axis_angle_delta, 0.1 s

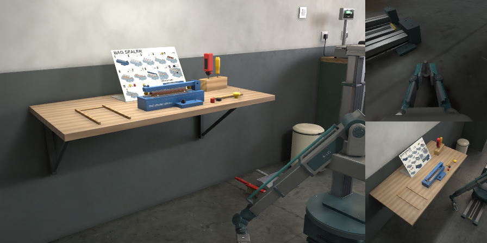R 520 -244 18, 51 73 -45, 82 -58 0, 16. Base. Camera 1687 866 1227, -55 -79 -27, -82 58 -1

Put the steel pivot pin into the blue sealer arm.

position: -0.1 0.1 1.1; rotation: 0.66 -0.70 0.28 0.1; gripper: 0.8
base: 0.0 0.0 0.0
